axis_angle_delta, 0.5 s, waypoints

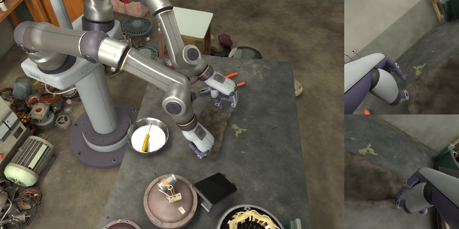R 740 -266 22, -18 3 -98, 98 -10 -18, 0, tips 17 43 137, 23 59 138, 5 33 85, -11 29 78. L 772 -55 44, 27 1 -96, -96 -5 -28, 6, tips 17 -31 137, 24 -71 138, 6 -36 98, -11 -30 88. Camera 876 -725 833, -28 54 -79, 90 44 -1

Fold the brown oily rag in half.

right position: 0.0 -0.1 0.0; rotation: -0.61 0.73 0.29 0.4; gripper: 0.6; thumb: -0.1 -1.2 0.0; index: 0.1 1.2 0.0; middle: 0.0 0.4 1.4; ring: 0.0 0.2 1.0
left position: 0.0 0.0 0.0; rotation: -0.13 0.72 -0.69 0.1; gripper: 0.7; thumb: 0.0 0.0 0.0; index: 0.0 0.0 0.0; middle: 0.0 0.0 0.0; ring: 0.0 0.0 -0.1
